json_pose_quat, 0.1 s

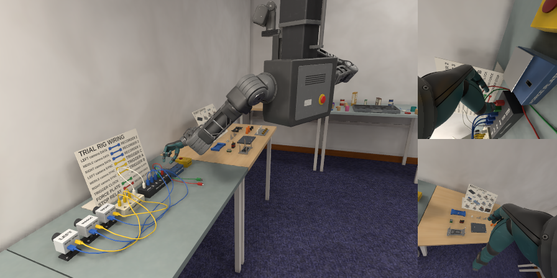R 399 -353 553, 0 0 -100, 100 0 0, 96, tips 15 -12 123, 21 106 124, 4 106 125, -13 107 122. L 576 384 110, -26 64 -72, -88 -46 -10, 18, tips 15 -24 124, 15 -70 125, 6 -44 71, -10 -41 64. Base. Camera -694 1004 681, 77 -56 -30, -60 -80 -4
{"right": {"position": [0.399, -0.353, 0.553], "rotation": [0.000, 0.707, 0.707, 0.000], "gripper": 0.096, "thumb": [0.015, -0.012, 0.123], "index": [0.021, 0.106, 0.124], "middle": [0.004, 0.106, 0.125], "ring": [-0.013, 0.107, 0.122]}, "left": {"position": [0.576, 0.384, 0.110], "rotation": [0.232, -0.804, 0.462, 0.292], "gripper": 0.018, "thumb": [0.015, -0.024, 0.124], "index": [0.015, -0.070, 0.125], "middle": [0.006, -0.044, 0.071], "ring": [-0.010, -0.041, 0.064]}, "base": [0.000, 0.000, 0.000]}

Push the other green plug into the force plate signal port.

{"right": {"position": [0.399, -0.352, 0.552]}, "left": {"position": [0.570, 0.377, 0.128], "rotation": [0.188, -0.787, 0.524, 0.266], "gripper": 0.016, "thumb": [0.015, -0.025, 0.124], "middle": [0.006, -0.044, 0.073], "ring": [-0.010, -0.040, 0.066]}}
